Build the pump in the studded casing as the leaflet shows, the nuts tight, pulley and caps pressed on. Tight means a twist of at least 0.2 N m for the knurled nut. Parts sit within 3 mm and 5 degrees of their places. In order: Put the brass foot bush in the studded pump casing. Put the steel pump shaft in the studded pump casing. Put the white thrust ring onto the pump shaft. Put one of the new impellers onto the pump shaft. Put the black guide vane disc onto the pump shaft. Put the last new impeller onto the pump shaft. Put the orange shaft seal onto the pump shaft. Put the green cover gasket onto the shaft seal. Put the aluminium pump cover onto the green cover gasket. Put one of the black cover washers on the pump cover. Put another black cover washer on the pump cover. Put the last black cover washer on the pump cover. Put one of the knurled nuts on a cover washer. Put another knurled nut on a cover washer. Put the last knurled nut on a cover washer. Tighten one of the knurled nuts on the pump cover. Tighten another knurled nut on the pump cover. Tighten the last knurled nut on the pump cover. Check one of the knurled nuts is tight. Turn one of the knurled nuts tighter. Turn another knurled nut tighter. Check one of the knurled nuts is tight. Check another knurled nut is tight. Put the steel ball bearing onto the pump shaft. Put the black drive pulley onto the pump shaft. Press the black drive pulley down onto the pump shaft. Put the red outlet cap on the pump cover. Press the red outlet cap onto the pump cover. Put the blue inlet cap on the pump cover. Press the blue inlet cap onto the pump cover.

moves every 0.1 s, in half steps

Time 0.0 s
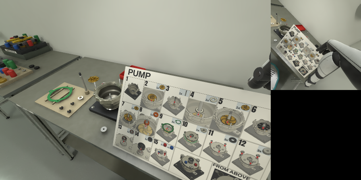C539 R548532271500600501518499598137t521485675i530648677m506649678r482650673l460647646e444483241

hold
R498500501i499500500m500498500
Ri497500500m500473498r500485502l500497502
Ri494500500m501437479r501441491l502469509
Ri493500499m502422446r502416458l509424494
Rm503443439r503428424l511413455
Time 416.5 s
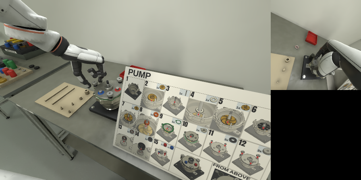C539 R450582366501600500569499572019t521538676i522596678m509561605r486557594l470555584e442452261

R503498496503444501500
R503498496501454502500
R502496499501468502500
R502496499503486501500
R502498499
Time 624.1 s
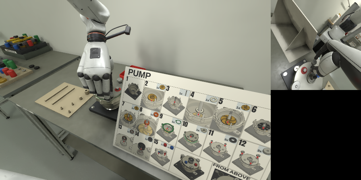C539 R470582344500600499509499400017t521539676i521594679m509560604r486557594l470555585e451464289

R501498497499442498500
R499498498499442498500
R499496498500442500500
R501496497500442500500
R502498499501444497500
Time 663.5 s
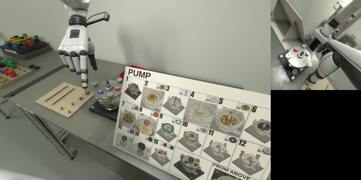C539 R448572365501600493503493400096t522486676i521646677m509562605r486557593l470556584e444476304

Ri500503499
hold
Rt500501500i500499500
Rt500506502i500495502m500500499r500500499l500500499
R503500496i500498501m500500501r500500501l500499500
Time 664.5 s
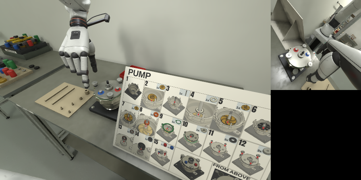C539 R448573365501600493503493400075t521501677i521632679m509562606r486557594l470555584e444477305

R503510496t500511500i500491500
R503510496t500512500i500488500
R503512496t500510500i500489500
R503514496t500509499i500490499
R503518496t500508494i500488489
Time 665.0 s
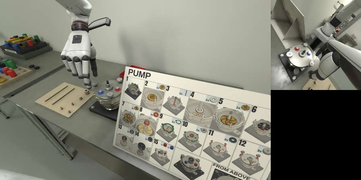C539 R448577365501600493503493400051t521517677i521616678m509562606r486557594l470555584e444478305

R504522498t500510487i501488483
R504526498t500508486i502489481
R503526496t500504491i502490488
R503524496t502505490i501496495
R501520497t502510492i500497499
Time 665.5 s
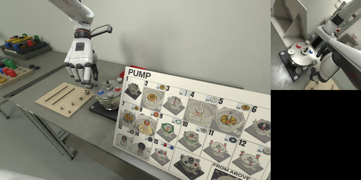C539 R449585365501600493503493400030t522529661i524598657m509562606r486557594l470555584e444480307

R501518497t501505494i500497500
R501512497t500502498
R501506497t500500499
Rt500501500i500499500
hold
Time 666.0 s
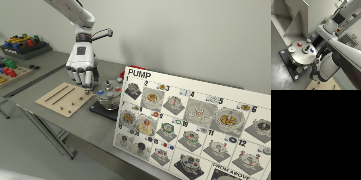C539 R449588365501600493503493400022t523535655i524595657m509562606r486557594l470555584e444481308

Rt501503500i501497499m500500499r500500499
Ri500499500m500500499
Rt501505500i501495500m499500500
Rt500504500i500495500m500500501
Rt500504500r500500501
Ri500495500
Rt500503500i500495500
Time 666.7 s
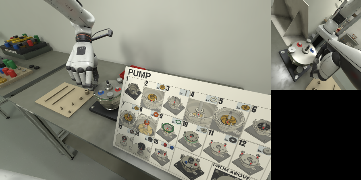C539 R449588365501600493503493400013t524541655i525589657m509561605r486557594l470555584e444481308

Rt500498500i501495500
Rt500497500i501495500
Rt501505498i501495498m500500498r500500498l500501499
Rt501513495i501490494m500500495r500500496l500501497
Rt502518493i503486491r500500496l501501496
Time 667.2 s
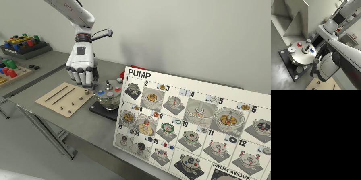C539 R449588365501600493503493400009t524543654i525584656m509562602r486557591l470556582e444481308

Ri503486492m500500495r500500496l501501496
Rt501517494i503484492m500500495r500500496l501501496
Rr500500496
Rm500500496r500501496l500500497
Rm500500496r500501496l500500497
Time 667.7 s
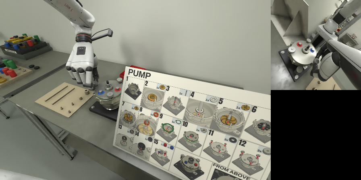C539 R449588365501600493503493400008t524544654i525584656m509562596r486557585l470557577e444481308

hold
Rm500500496r500501496l500501497
R501498497501502502500
R501496497501510502500m500501497r500501497l500501498
R502496499500516500500m500502498r499502498l500501499
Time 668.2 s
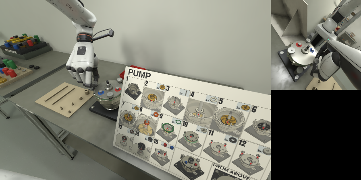C539 R449588365500600493497493400009t524544654i525584656m509562590r486559581l470558573e445481308

R502498499500518500500
R500496500500514500500
hold
hold
R501496497500508500500
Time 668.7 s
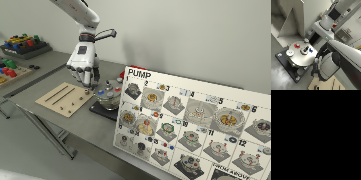C539 R449588365500600493489493401009t522544654i525584656m509564589r485560580l469559573e446482309

R501496497500516500500
R499496498500518500500
R499496498500518500500
hold
R500496500501504502500t506516493i503485493r500502499l500501499
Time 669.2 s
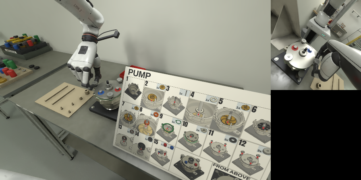C539 R449588365499600493476493403009t521544654i525584656m509564589r485560580l469559573e448482309

hold
hold
R501496497502508499500
R501496497502516499500
R502496499500518500500
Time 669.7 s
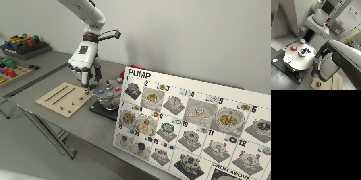C539 R448588365499600494469494405009t521544654i526584656m509564589r486562579l469560572e449481308

R502496499500518500500
R501496497500512500500
hold
hold
Rt508516493
hold
R499496498
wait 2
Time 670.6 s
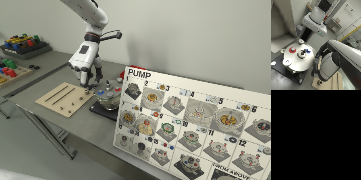C539 R448588365498600493463493407009t521544654i526584656m509564589r486562579l469560572e450481308

R499496498500510500500
R499496498500516500500
R501496497500518500500
R501496497501518502500
Rt509517493
